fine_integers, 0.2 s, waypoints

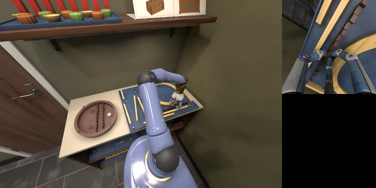R 369 -316 875, -14 0 -99, 99 1 -14, 13, tips 0 -16 146, 11 7 145, -12 8 145. Base. Camera 15 124 1531, 65 -23 -73, -33 -94 0
36890,-31598,87495,-21342,-21601,1575,1252,0,-1565,14574,1098,748,14491,-1159,759,14484,0,0,0

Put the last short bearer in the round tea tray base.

36932,-31504,89171,-21342,-21602,1575,0,0,-1276,14460,1004,452,14383,-1064,674,14444,-6,16,0
